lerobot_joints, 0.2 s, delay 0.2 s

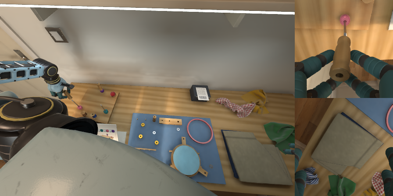R joints 86 94 -88 113 90 -88 -41, 378 -439 333, 0 0 -100, 50 87 0, 112, tips 19 -66 131, 19 66 131, -19 66 131, -19 -66 131. L joints 60 111 -98 95 81 -54 11, 208 665 204, -9 24 -97, -94 -34 0, 17, tips 18 15 131, 19 -19 131, -19 -6 130, -19 6 130. Torso joints 854. Base. Head 29 57. Camera 113 34 761, 47 26 -84, 48 -88 0
{"right_j1.pos": 85.7, "right_j2.pos": 94.1, "right_j3.pos": -87.5, "right_j4.pos": 112.9, "right_j5.pos": 89.7, "right_j6.pos": -87.9, "right_j7.pos": -41.4, "right_grip.pos": 100, "right_thumb_x.pos": 18.6, "right_thumb_y.pos": -65.9, "right_thumb_z.pos": 131.1, "right_index_x.pos": 18.6, "right_index_y.pos": 65.7, "right_index_z.pos": 131.2, "right_middle_x.pos": -18.6, "right_middle_y.pos": 65.7, "right_middle_z.pos": 131.2, "right_ring_x.pos": -18.6, "right_ring_y.pos": -65.7, "right_ring_z.pos": 131.2, "left_j1.pos": 59.9, "left_j2.pos": 111.3, "left_j3.pos": -98.2, "left_j4.pos": 95.4, "left_j5.pos": 80.5, "left_j6.pos": -54.4, "left_j7.pos": 11.3, "left_grip.pos": 15, "left_thumb_x.pos": 18.4, "left_thumb_y.pos": 14.8, "left_thumb_z.pos": 130.7, "left_index_x.pos": 18.6, "left_index_y.pos": -18.7, "left_index_z.pos": 130.8, "left_middle_x.pos": -18.6, "left_middle_y.pos": -6.4, "left_middle_z.pos": 130.2, "left_ring_x.pos": -18.6, "left_ring_y.pos": 6.4, "left_ring_z.pos": 130.2, "t1.pos": 854.3, "forward.pos": 0.0, "left.pos": 0.0, "turn_left.pos": 0.0, "pan.pos": 28.6, "tilt.pos": 57.3}

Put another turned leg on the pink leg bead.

{"right_j1.pos": 85.7, "right_j2.pos": 94.0, "right_j3.pos": -87.5, "right_j4.pos": 112.8, "right_j5.pos": 89.7, "right_j6.pos": -87.9, "right_j7.pos": -41.4, "right_grip.pos": 100, "right_thumb_x.pos": 18.6, "right_thumb_y.pos": -65.8, "right_thumb_z.pos": 131.2, "right_index_x.pos": 18.6, "right_index_y.pos": 65.7, "right_index_z.pos": 131.2, "right_middle_x.pos": -18.6, "right_middle_y.pos": 65.7, "right_middle_z.pos": 131.2, "right_ring_x.pos": -18.6, "right_ring_y.pos": -65.7, "right_ring_z.pos": 131.2, "left_j1.pos": 59.5, "left_j2.pos": 112.8, "left_j3.pos": -101.2, "left_j4.pos": 96.8, "left_j5.pos": 78.8, "left_j6.pos": -47.9, "left_j7.pos": 13.4, "left_grip.pos": 2, "left_thumb_x.pos": 18.4, "left_thumb_y.pos": 12.1, "left_thumb_z.pos": 129.4, "left_index_x.pos": 18.6, "left_index_y.pos": -13.7, "left_index_z.pos": 128.8, "left_middle_x.pos": -18.6, "left_middle_y.pos": -2.5, "left_middle_z.pos": 128.3, "left_ring_x.pos": -18.6, "left_ring_y.pos": 2.4, "left_ring_z.pos": 128.3, "t1.pos": 854.3, "forward.pos": -0.1, "left.pos": 0.0, "turn_left.pos": 0.0, "pan.pos": 28.6, "tilt.pos": 57.2}
